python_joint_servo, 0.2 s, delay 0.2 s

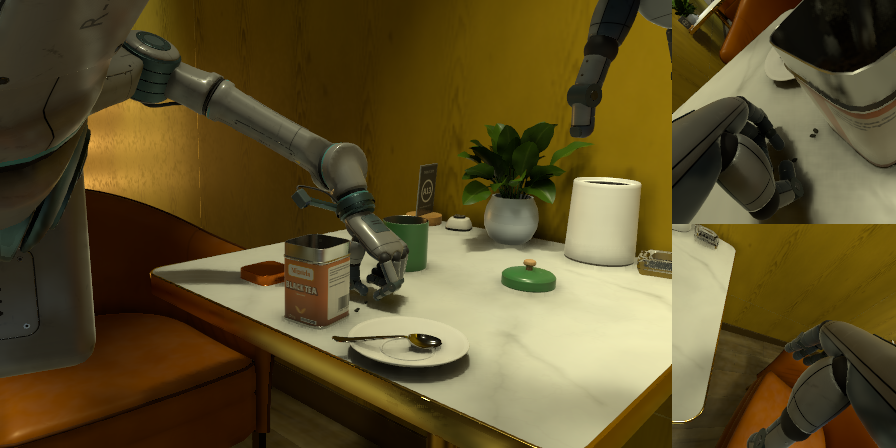R joints 157 63 49 113 67 91 -154, 514 -249 1047, 0 0 -100, 99 -15 0, 93, tips 15 -10 122, 21 103 119, 4 105 123, -13 105 119, -28 102 98. L joints 117 51 40 92 134 49 100, 540 198 756, -5 1 -100, -31 95 3, 1, tips 18 -33 104, 18 -63 105, 6 -36 86, -9 -32 79, -18 -33 70. Torso joints 682. Camera 107 -544 1058, 44 88 -21, 90 -44 2
right.servo_j([2.734, 1.091, 0.861, 1.974, 1.162, 1.586, -2.693])
right.gripper.move(0.093)
right.move_thumb(0.015, -0.010, 0.122)
right.move_index(0.021, 0.103, 0.119)
right.move_middle(0.004, 0.105, 0.123)
right.move_ring(-0.013, 0.105, 0.119)
right.move_little(-0.028, 0.102, 0.098)
left.servo_j([2.037, 0.893, 0.690, 1.606, 2.330, 0.861, 1.751])
left.gripper.move(0.001)
left.move_thumb(0.018, -0.033, 0.104)
left.move_index(0.018, -0.063, 0.105)
left.move_middle(0.006, -0.036, 0.086)
left.move_ring(-0.009, -0.032, 0.079)
left.move_little(-0.018, -0.033, 0.070)
torso.move(0.682)

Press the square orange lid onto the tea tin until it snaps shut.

left.servo_j([2.013, 0.889, 0.692, 1.602, 2.334, 0.841, 1.749])
left.gripper.move(0.002)
left.move_thumb(0.018, -0.033, 0.103)
left.move_middle(0.006, -0.036, 0.087)
left.move_ring(-0.009, -0.032, 0.078)
